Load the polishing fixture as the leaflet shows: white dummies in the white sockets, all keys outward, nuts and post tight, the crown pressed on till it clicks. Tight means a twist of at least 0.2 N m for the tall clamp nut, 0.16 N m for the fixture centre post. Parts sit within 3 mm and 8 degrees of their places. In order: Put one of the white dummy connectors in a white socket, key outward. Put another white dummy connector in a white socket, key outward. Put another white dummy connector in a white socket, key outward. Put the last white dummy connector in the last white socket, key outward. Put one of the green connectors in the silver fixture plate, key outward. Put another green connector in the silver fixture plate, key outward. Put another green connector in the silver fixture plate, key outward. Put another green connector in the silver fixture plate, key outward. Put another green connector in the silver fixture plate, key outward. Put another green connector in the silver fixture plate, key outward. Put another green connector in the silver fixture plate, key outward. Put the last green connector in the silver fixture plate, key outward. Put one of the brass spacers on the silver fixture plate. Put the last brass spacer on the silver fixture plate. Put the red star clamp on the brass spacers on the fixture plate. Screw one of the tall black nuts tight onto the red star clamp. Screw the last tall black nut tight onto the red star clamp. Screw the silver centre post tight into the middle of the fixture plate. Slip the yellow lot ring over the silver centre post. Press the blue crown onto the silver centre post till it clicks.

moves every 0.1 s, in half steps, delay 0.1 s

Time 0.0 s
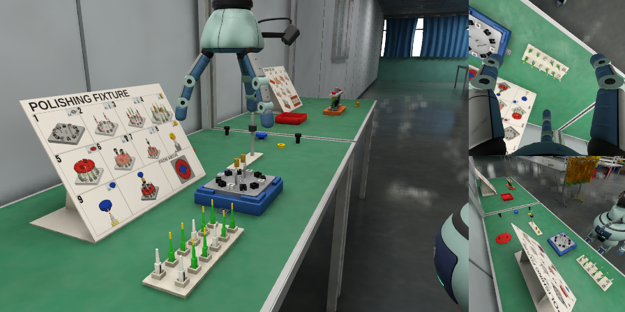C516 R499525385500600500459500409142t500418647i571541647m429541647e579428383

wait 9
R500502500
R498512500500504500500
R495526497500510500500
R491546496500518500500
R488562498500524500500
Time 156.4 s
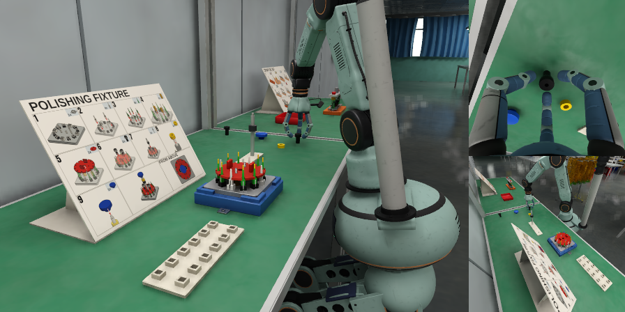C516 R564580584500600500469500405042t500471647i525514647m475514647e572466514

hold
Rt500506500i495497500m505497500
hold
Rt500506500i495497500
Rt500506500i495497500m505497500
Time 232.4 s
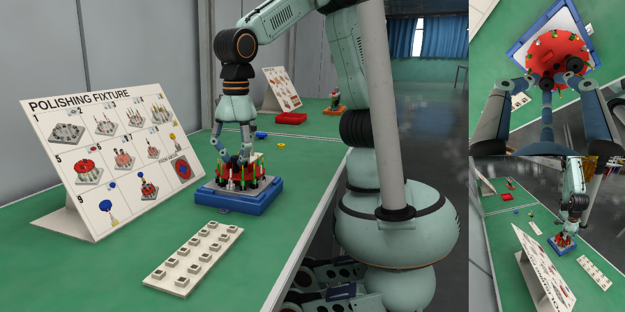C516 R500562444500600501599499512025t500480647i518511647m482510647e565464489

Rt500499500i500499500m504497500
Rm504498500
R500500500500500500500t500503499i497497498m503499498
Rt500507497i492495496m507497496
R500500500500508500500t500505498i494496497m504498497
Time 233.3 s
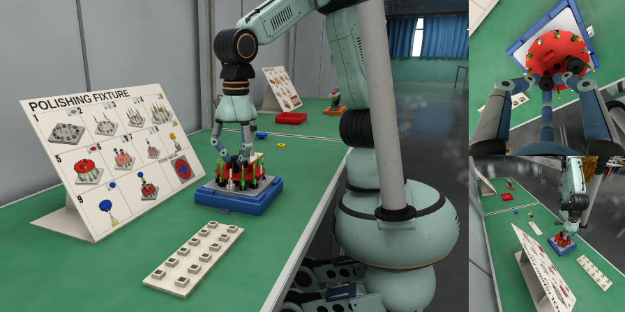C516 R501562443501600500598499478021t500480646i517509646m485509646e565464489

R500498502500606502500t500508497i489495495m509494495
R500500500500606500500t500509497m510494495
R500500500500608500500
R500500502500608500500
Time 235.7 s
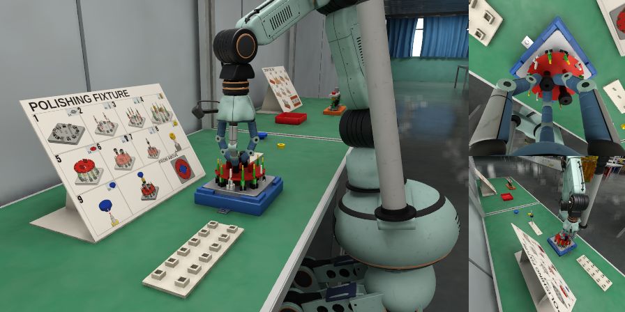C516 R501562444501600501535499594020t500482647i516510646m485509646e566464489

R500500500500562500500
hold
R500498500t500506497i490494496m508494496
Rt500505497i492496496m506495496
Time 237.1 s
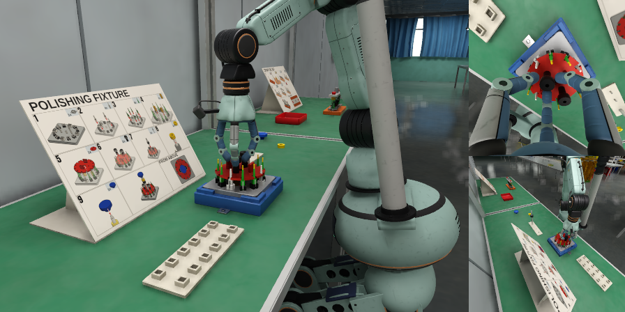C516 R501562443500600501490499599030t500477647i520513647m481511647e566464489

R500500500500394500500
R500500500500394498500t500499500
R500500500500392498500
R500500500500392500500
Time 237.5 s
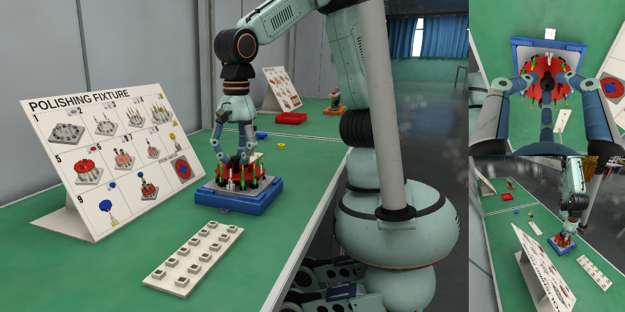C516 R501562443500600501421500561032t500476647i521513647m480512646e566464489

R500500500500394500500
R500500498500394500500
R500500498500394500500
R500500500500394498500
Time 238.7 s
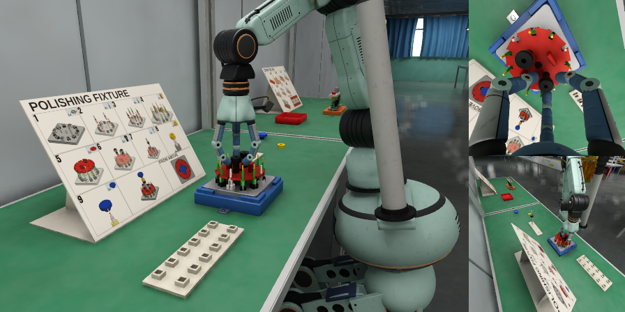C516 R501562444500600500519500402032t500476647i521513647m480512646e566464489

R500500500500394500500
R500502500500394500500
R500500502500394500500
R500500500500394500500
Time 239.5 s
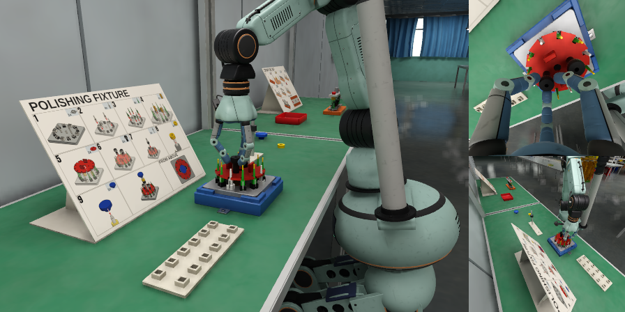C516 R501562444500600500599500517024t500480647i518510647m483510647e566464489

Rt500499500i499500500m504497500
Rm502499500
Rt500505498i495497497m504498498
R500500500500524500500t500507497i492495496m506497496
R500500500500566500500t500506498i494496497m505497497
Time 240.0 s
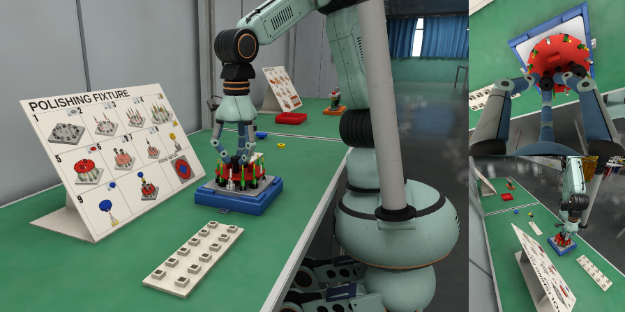C516 R501562444500600500598500519022t500480647i517510647m485509647e566464489

R500500500500596500500i493496497m505496497
R500500500500606500500t500506498i492496497m506496497
R500500502500606500500t500507497i491496496m507495496
R500500502500608500500t500508497i490495496m508495496
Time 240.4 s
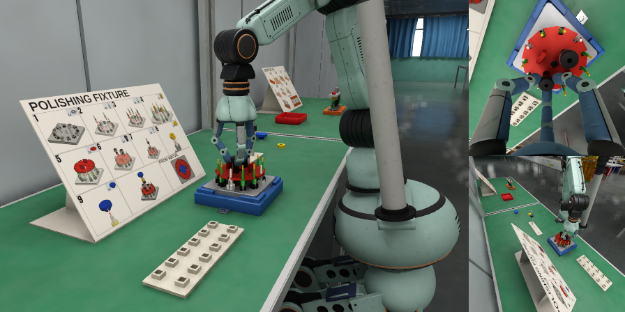C516 R501562444500600500587500451021t500481646i516509646m485509646e566464489

R500500500500608500500t500509497i489494495m510494495
R500500500500606500500m510493495
R500498502500606500500t500509496
R502500502500608500500
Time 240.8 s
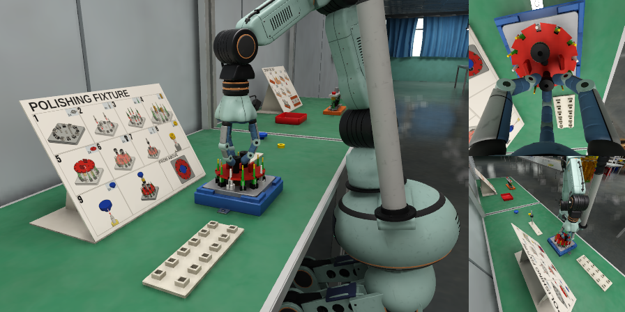C516 R501562444500600500524500403020t500481647i515510646m485509646e565464489

R502500500500606500500
R502500500500606500500
R502500500500606500500
R502500500500608500500
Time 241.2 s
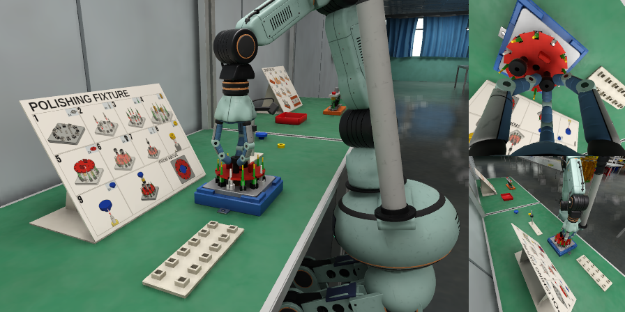C516 R501562444500600500446500416020t500482646i515510647m485509646e566464489

R502498500500606500500
R502498500500606500500
R502498498500606500500
R502498498500606500500
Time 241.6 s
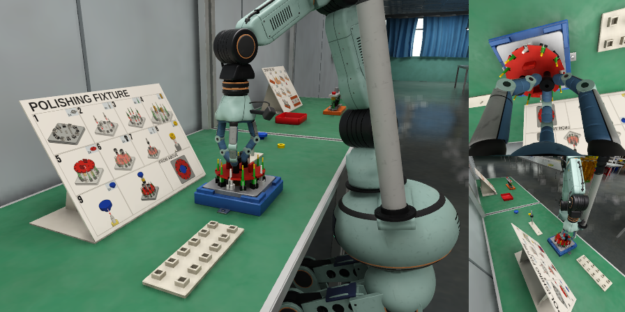C516 R501562444500600500402500481020t500482646i515511647m485509646e565464489

R502498498500606500500
R502498498500608500500i489492494m511493494
R500498498500608500500
R500498498500606502500
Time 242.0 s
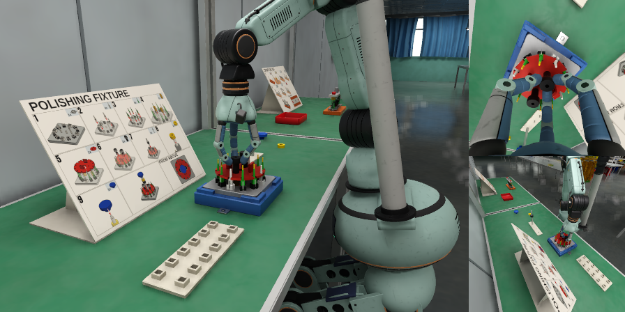C516 R501562443500600501418500558020t500482646i515511647m485510646e565464489

R502498498500606502500
R502498498500604500500
R500498498500606500500
R500498498500608500500
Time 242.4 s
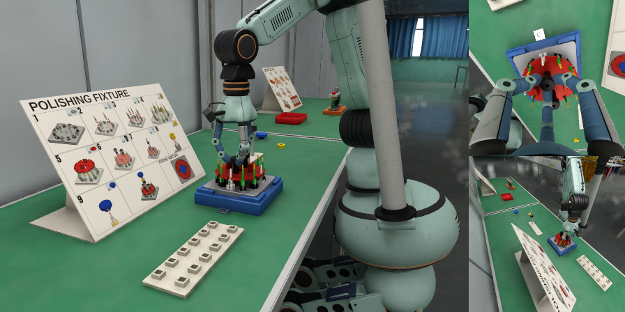C516 R501562443500600501485499599020t500482646i516510647m486510646e566464489

R500498498500606500500
R500498500500608500500
R500498500500582502500
R500498500500540500500
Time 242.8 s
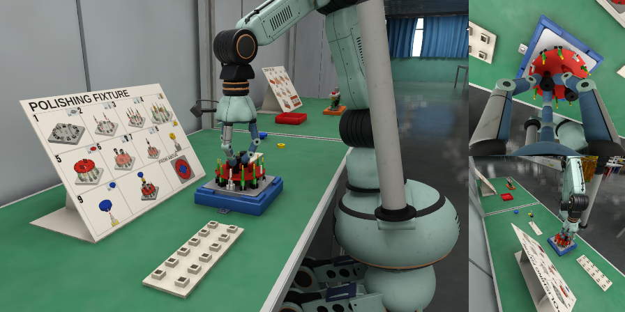C516 R500562443501600500560499580020t500482646i516510647m486509646e566464489

R500498500500510500500t500507498i489494495m508494496
Rt500505498i491496496m506495497
hold
R500500500t500503499i495498498m503497499
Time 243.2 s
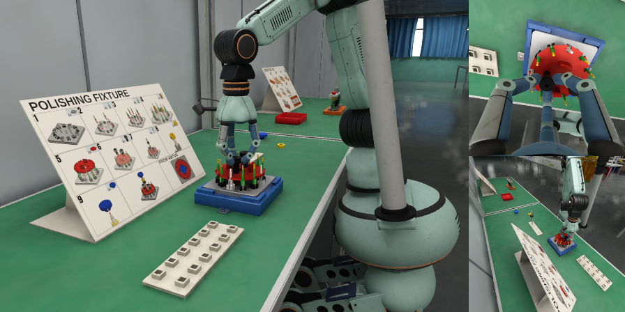C516 R501562444500600500567500574021t500481647i516510647m485509646e566464489

Rt500501500i500499500m501500500
R502500500500476500500t500498500i502501500m499501500
R500500500500432500500t500496500i504502500m497502500
R500500500500402500500t500496499m497502499
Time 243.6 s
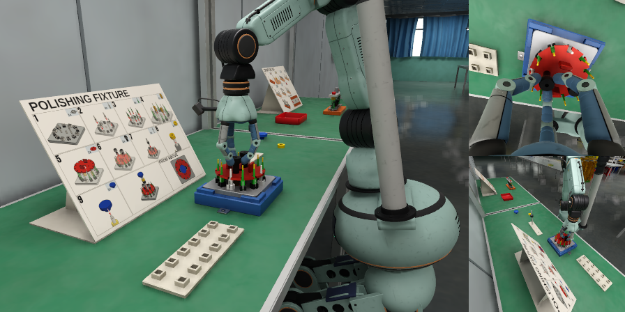C516 R501562444500600500556500583024t500480647i517511647m484510647e566464489

R500500500500394500500
R500500500500396500500m497501500
R500500500500394500500
R500500498500392498500
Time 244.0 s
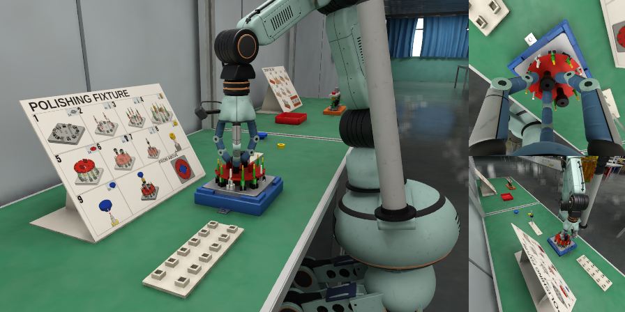C516 R501562443500600500480500598031t500476646i520512647m481512646e566464489

R500500498500392498500
R500500500500392500500
R500502502500394500500m499501500
R500500500500396500500
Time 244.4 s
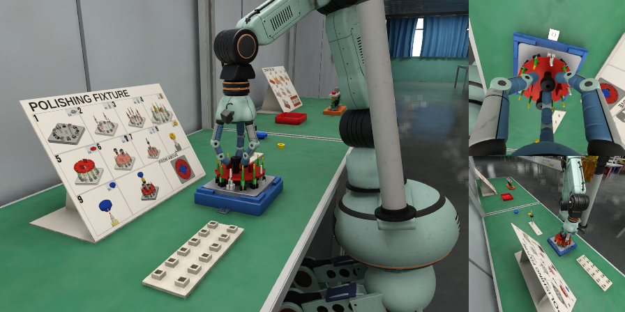C516 R501562443500600501415499553031t500476646i520512647m480512647e566464489

R498500500500394500500
R500500500500394500500
R500500500500394498500
R500500500500392498500
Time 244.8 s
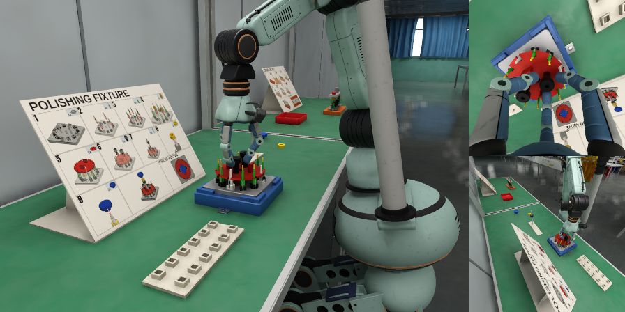C516 R501562443499600501403500475032t500476646i520512647m479512646e566464489

R500500500500394500500
R502500500500394500500
R500500500500394500500
R500500500500394498500
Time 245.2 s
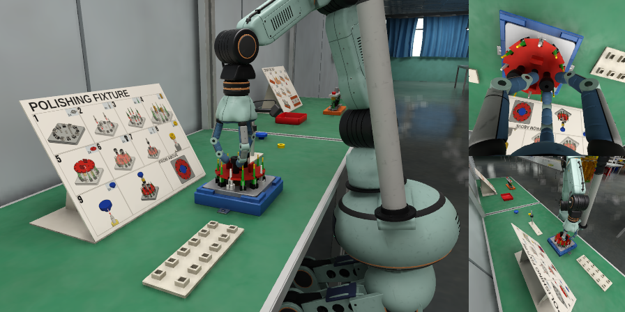C516 R501562444500600500452500413032t500476646i520512647m479512646e566464489

R500500500500394498500
R500500500500394500500
R500500500500396500500
R500500500500394500500
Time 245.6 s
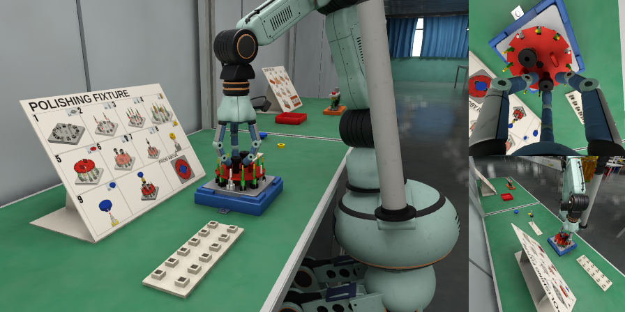C516 R501562444500600500529500404032t500476646i520512647m479512646e566464489

R500500500500392500500
R500500500500394500500
R500500500500396500500
R500500500500394500500t500504500i495496499m504498500
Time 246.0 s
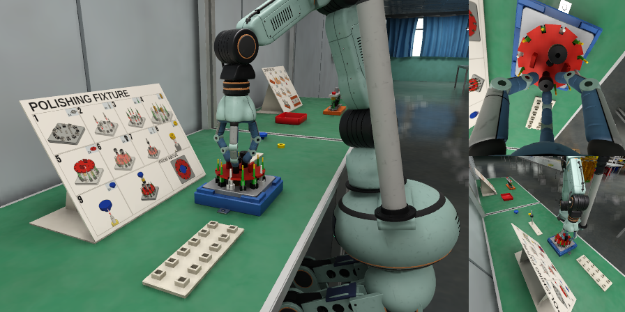C516 R501562444500600500590500455032t500476646i520512647m479512646e566464489

R500500500500394500500
R500500500500418500500i495497500m504498500
R500500500500462500500t500499500i496498500m504497500
R500500500500490500500i501500500m504497500
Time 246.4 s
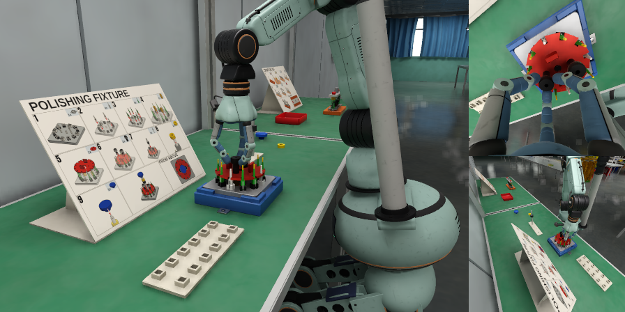C516 R501562444500600500598500520024t500479646i516510647m483510647e566464489

Rm504497500
Rt500504499i494496497m505497498
R498500500500524500500t500510496i486491493m512493493
R498502500500566500500t500516493i478487487m519489487
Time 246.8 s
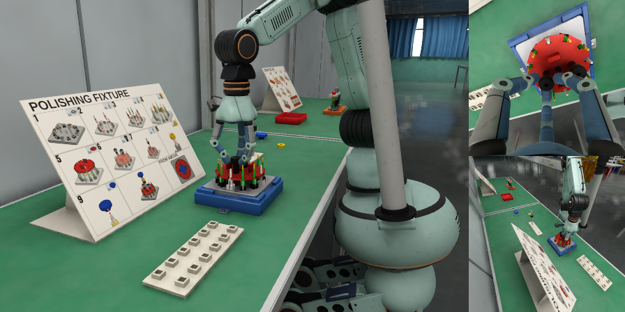C516 R501562444500600500598500519022t500479646i516510647m485509647e566464489

R498500500500594500500t500515493
R500500500500604500500t500516492i477486485m520487486
R500500502500604500500t500518491i475485483m522486484
R500498502500604500500t500519490i474485482m524486483
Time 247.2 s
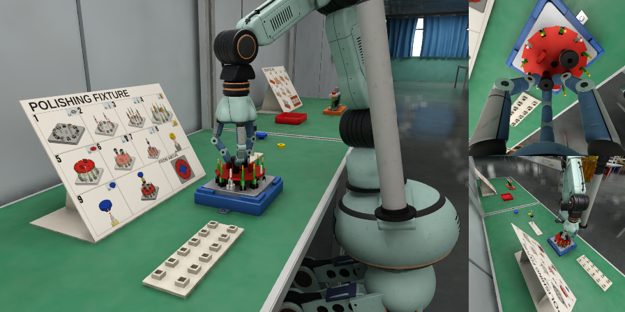C516 R501562443500600500587500451019t500481646i514509646m486508646e565464489

R500498502500604500500i475485483
R500498502500604500500
R502498502500602500500
R502498502500604500500
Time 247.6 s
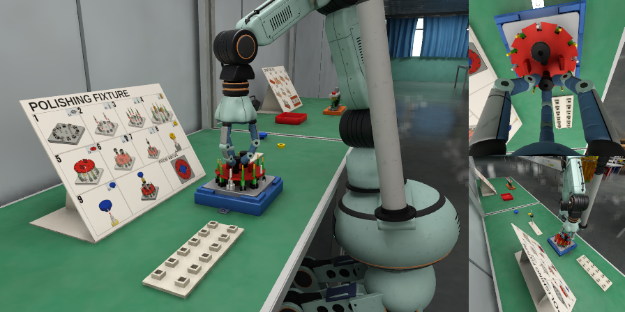C516 R501562443500600500527500404019t500481645i514509646m486508646e565464489

R502498502502604500500
R504498503502604500500
R504498501500604500500
R504498501500604500500
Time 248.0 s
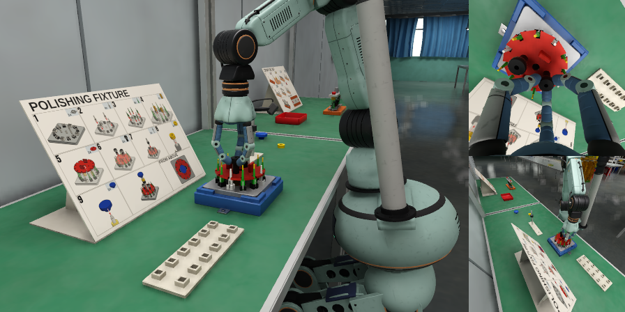C516 R501562443500600500451500413019t500481645i514510646m486508646e565464489

R504498501500604500500
R504498501500606500500i476483482
R504498501500606500500
R504498499500604500500
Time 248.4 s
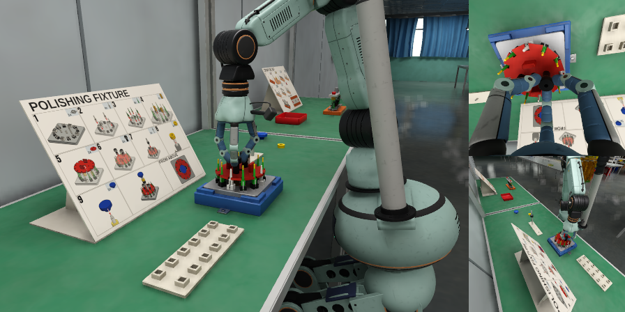C516 R500562444500600501403500475019t500481645i514510646m486508646e565464489

R504498499500602500500
R504498499500604500500
R504498499500598500500
R502498498500588500500
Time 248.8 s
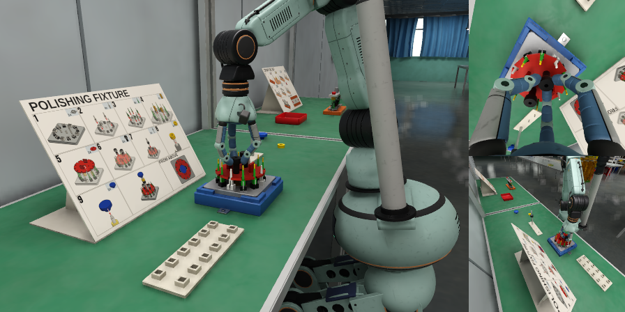C516 R501563444500600501413500550019t500481645i514509646m486508646e565464489

R502498498500576500500
R503498496500564500500
R501498496500552502500
R501498496500544502500i473485482m522485484
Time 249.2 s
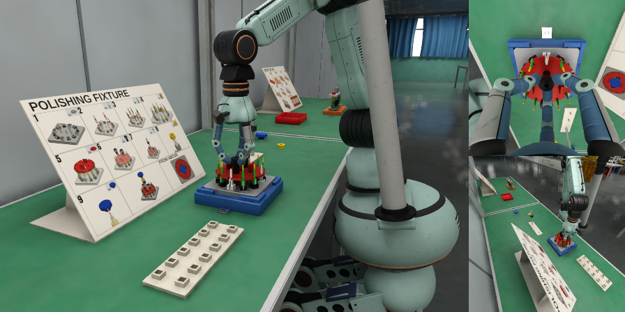C516 R501563444500600501451499587019t500481645i515508646m487509646e566464489

R501498496498540500500
R498498498498540500500m521483484
R498496498500540500500
R500496498500540500500i472489482m520480484
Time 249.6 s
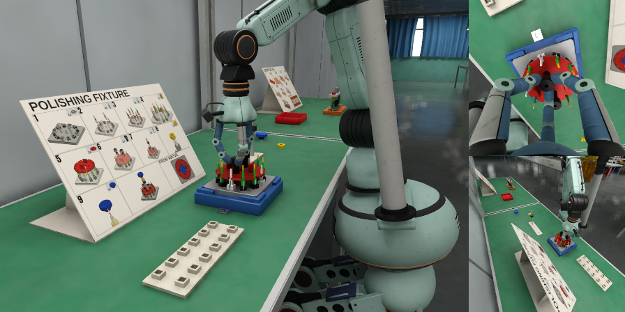C516 R500562444500600500481500598019t500481645i515506646m488512646e565464489

R501498496500538500500
R502498498500538500500i471492482m518477484
R502496498500540500500
R500496498500540500500i470494482m517475484
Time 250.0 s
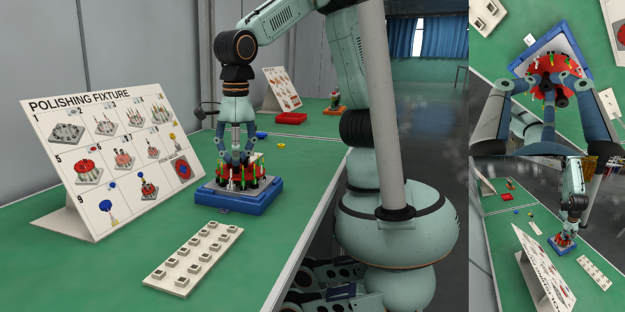C516 R500563444500600500510499600018t500482645i516504646m489513646e566464489

R500498498500540500500
R500498498500540500500i470495482m516474483
R500496498500540500500
R500496498500540500500i469496483m515473484
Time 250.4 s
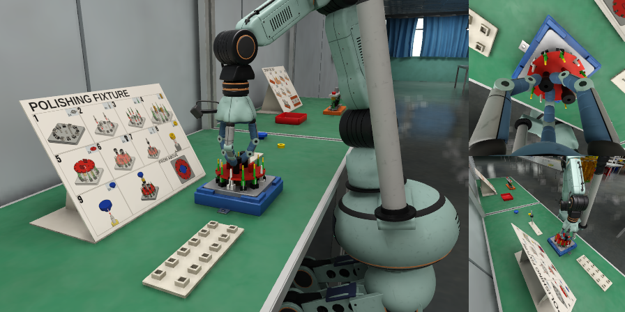C516 R500563444501600501539499592018t500482645i515504646m489513646e565464489

R500498498500540500500i469497483m515472484
R500498498500540500500
R501498496500532500500i469499483m514470483
hold
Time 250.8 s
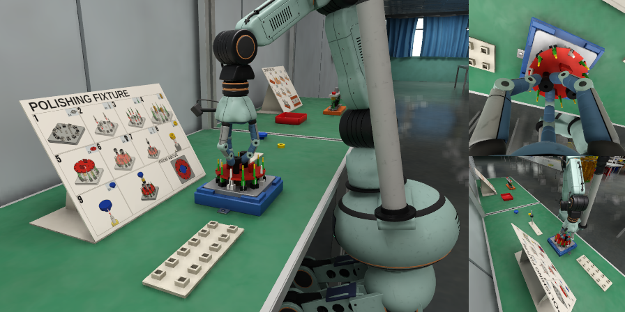C516 R500563444501600501563499577018t500482645i515504646m489513646e565464489

Ri469500483m514469483
hold
Rt501518491i469502483m514469482
Rt500509496i483500493m511485492
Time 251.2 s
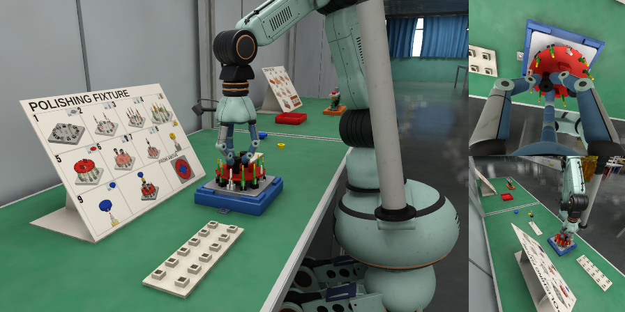C516 R500563444501600501566499575018t500482645i515505646m489513646e565464489

Rt500499500i500499500m501500500
R500496498500488500500t500498500i502500500m498501500
R500498498500460500500t500496500i503501500m496501500
R500498498500440500500
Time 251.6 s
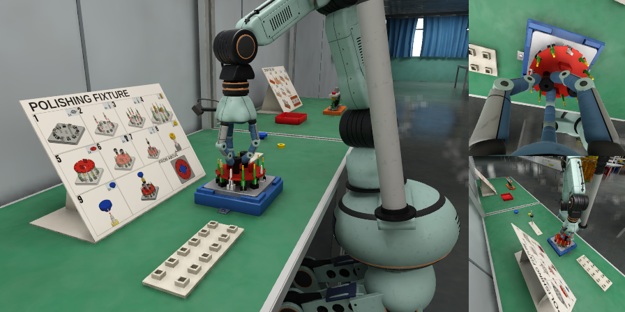C516 R500562444501600501560499580023t500480645i518506647m488515646e565464489

R500500500500434500500t500499500
R500490500498448500500t500502500
R502474502498474500500
R504462521500486500500t500491501i509508500m488504500
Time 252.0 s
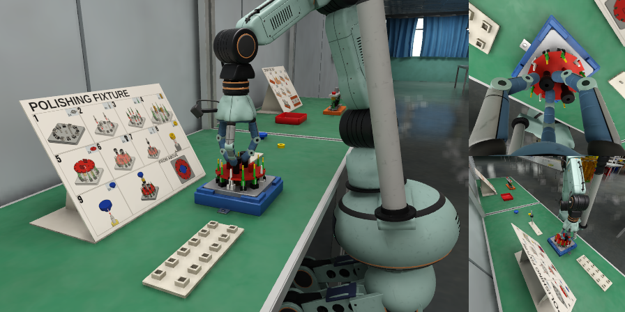C516 R500561443501600500522500597026t500479645i519506646m486515646e567464490

R508460551500482500500t500489501i509509500m487503500
R513466580500474500500t500490501m488501500
R517476597500468500500i504505500
R520480604502466500500t500498500
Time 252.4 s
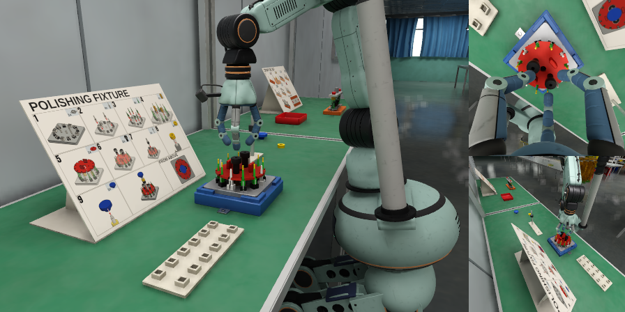C516 R503553456500600500506500600047t500469646i528515646m473517646e577461496

R518480605502464500500
R518480604502464498500t500499500
R518482605502464498500
R518482605502464498500
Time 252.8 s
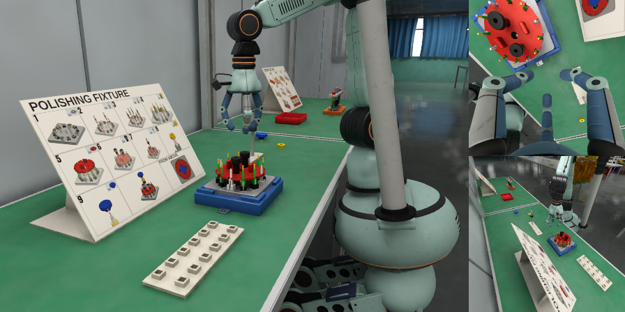C516 R507548479500600500479500598050t500467646i529516647m472517646e589460498

R520484604502464498500
R520484606502464500500
R518484605502464500500
R518484605502462498500
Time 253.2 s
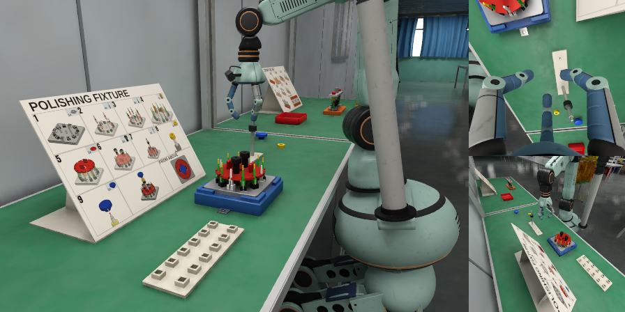C516 R511545502500600499453501588050t500467646i529516647m472517646e595459493

R517482607504462499500
R517486601504466499500
R516494595502468498500
R511510576502474498500
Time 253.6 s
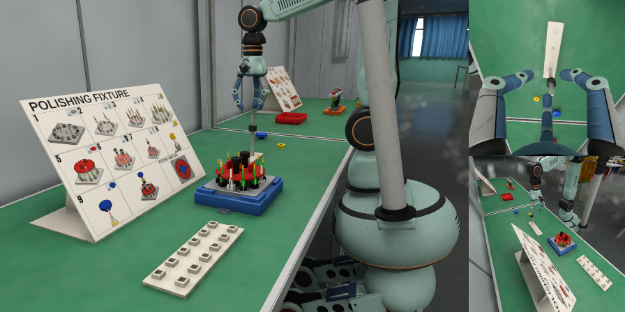C516 R515541525500600500431500572050t500467646i529516647m472517646e590459488

R506526540502486500500
R502528513
hold
hold
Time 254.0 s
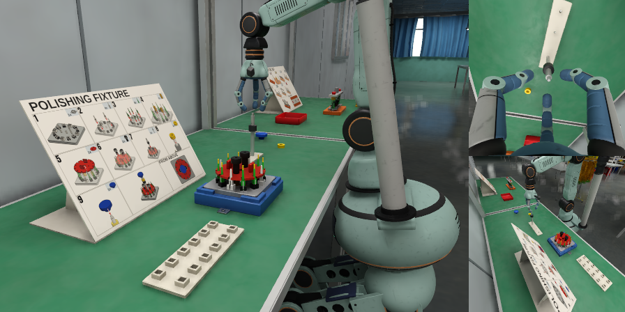C516 R516545532500600500424500565050t500467646i529516647m472517646e588460489

R500500500
hold
hold
R497516504
R495534507
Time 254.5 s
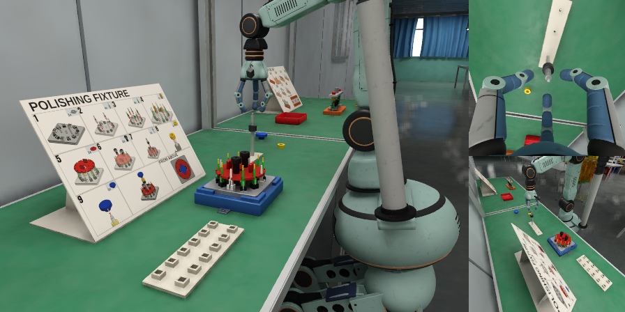C516 R516546533500600500424499565050t500467646i529516647m472517646e587460489

R495552507
R497560504
R502554500
R502542498
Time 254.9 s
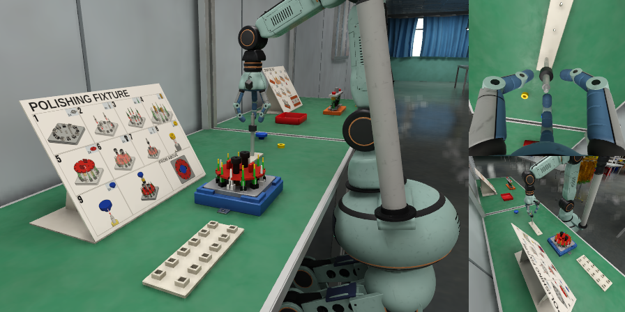C516 R515557534500600500424500565050t500467646i529516647m472517646e583460492

R500522498
R500508500
hold
Rt500504500i496498500m503497500
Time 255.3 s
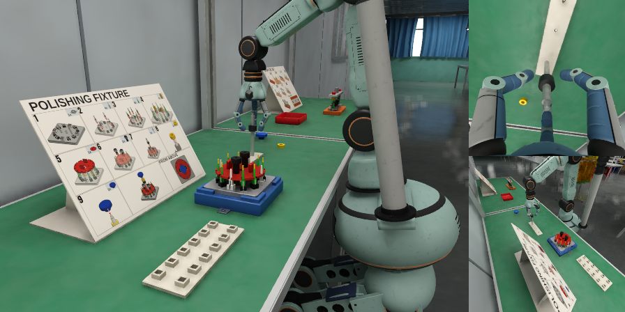C516 R516562534500600500424500565050t500467646i529516647m472517646e582460492

hold
Rt500504500i496498500m503498500
Rt500504500i496498500m504498500
Rt500504500i496498500m504498500
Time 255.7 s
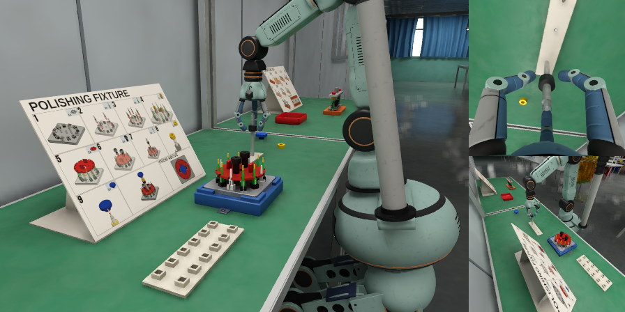C516 R516562534500600500424500565042t500471646i525514647m475514646e582460492

Rt500504500i496497500
Rt500504500i496497500m504498500
Rt500504500i496497500m504498500
Rt500504500i496498500
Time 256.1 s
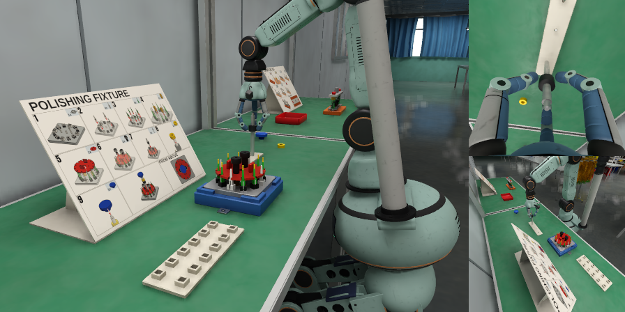C516 R516562534500600500424500565032t500476646i520512647m479512646e582460492

Rt500504500i496498500m504498500
Rt500504500i496498500m504498500
Rt500502500i498499500m504498500
Rt500502499i496497498m503498499
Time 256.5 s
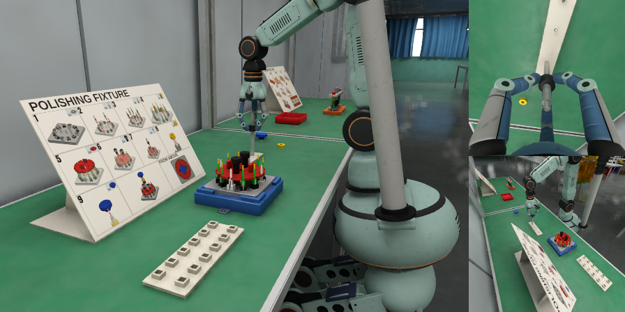C516 R516562534500600500424500565025t500480647i517510647m482510647e582460492

Rt500508497i488493494m510494495
Rt500514493i482489489m517490490
Rt500515493i481489489m518490489
hold
Rm517490490
